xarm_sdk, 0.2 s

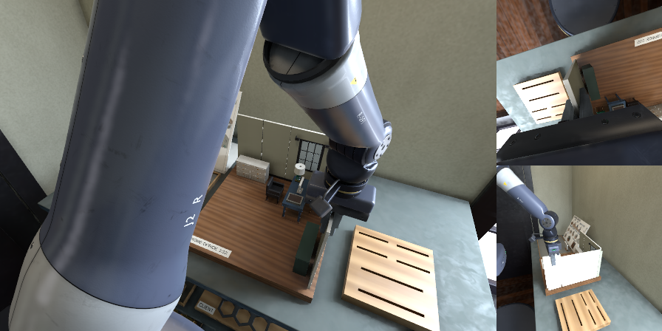R 427 -190 219, 0 0 -100, 3 100 0, 5. Base. Camera 62 -156 660, 71 28 -65, 37 -93 1
arm.set_servo_cartesian([427.3, -189.9, 219.0, 180.0, 0.0, 178.2])
arm.set_gripper_position(41)
base.move(0.0, 0.0, 0.0)

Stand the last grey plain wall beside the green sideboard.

arm.set_servo_cartesian([427.0, -190.4, 216.6, 179.9, 0.0, 178.2])
arm.set_gripper_position(2)
base.move(0.0, 0.1, 0.0)
